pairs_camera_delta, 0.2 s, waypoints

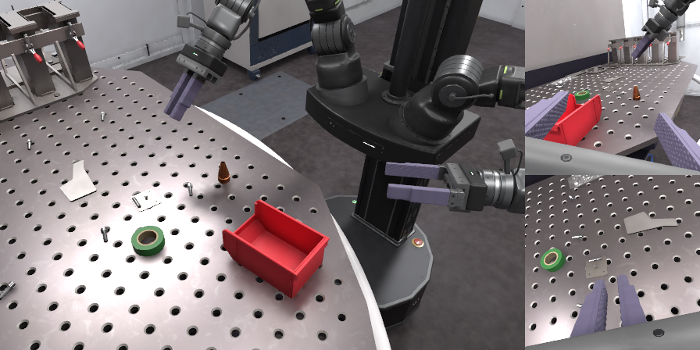R -192 -136 927, -51 85 9, -63 -45 64, 16. L 239 8 780, -97 -9 21, 23 -33 91, 110. Camera 1600, 0 -76 -65

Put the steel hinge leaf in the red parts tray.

R: position x=-12 y=+41 z=-12 rotation rx=+5.6 ry=-0.6 rz=-3.9 | L: position x=+0 y=+0 z=+0 rotation rx=+0.0 ry=+0.0 rz=+0.1
